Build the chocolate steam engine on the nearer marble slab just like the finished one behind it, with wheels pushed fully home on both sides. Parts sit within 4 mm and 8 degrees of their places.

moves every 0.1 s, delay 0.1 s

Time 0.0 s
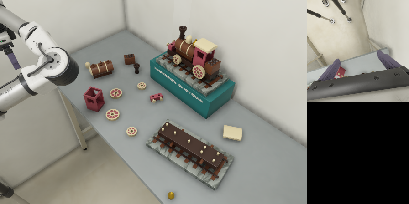C548 R365644436500600500441500581110e434608383

hold
B505501500
B518502500
B533503500
B546504499
B551505499
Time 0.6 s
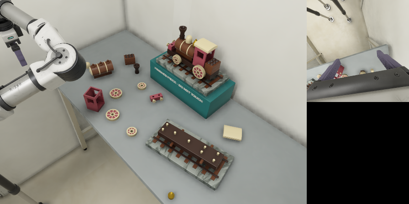C548 R372644443500600500441500581110e439608387

B548505500
B537504500
B522503500
hold
hold
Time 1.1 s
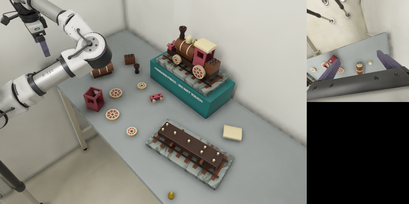C548 R387644456500600500441500581110e456608402

hold
hold
hold
hold
hold
R511505492500506500467
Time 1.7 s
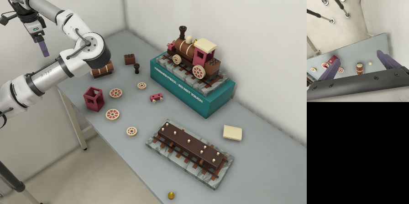C548 R386644455500600500441500581110e455608402

R522511484500513500500
R532515480500519500500e514493453
R537518480500522500500e513491446
R539520478500523500500
R539520477500522500500
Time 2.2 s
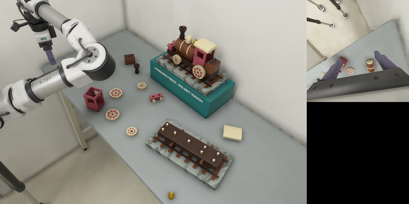C548 R401651447500600500468500595082e463608379

R539519477499522500500
R538519477500523500500
R538520477500523500500
R539521478500522500500
R539521480499522500500
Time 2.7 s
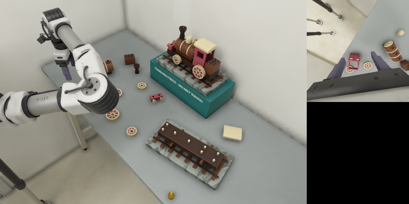C548 R422662434499600500510500600077e465615353

R537520481499521500500
R525519485500514499500
R513518491500507499500
R504511497
hold
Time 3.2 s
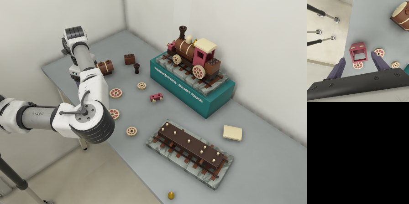C548 R435672427500600500535500594077e463619341

R500500500
hold
hold
R501509500500502500500
R502519500
R502527500501502500500
